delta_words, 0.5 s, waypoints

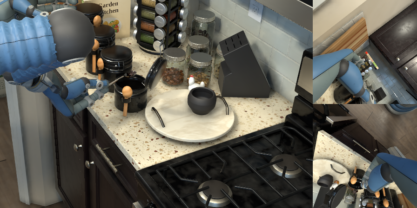R -130 867 1403, 78 3 62, -13 98 13, 0, tips 27 63 198, 30 85 200, 11 72 101, -19 69 90. L -289 716 1665, 97 1 -22, -23 9 -97, 154, tips 26 17 196, 37 -167 199, 7 -168 200, -22 -169 194. Camera 1891, 3 55 84, 100 -5 0

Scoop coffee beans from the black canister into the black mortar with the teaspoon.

R right 9 up 41 near 77 tipnear 2 cw 4 tipleft 1 open 1t505519494i503481492m500500500r500500500 L right 0 tipaway 0
